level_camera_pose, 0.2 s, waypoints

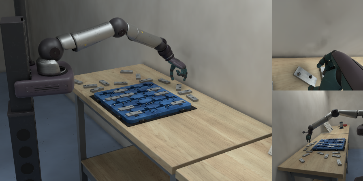R 249 748 2096, 0 100 0, 99 0 -13, 34, tips 15 13 124, 15 80 125, 7 43 74, -10 40 66, -21 39 60. Base. Camera 810, 0 37 93, 100 0 0
R562687774500600500599500487034t500500500i500500500m500500500r500500500l500500500 B500500500

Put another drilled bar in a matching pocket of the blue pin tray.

R563690775500600500599500487029t500505500i500495500r500500499
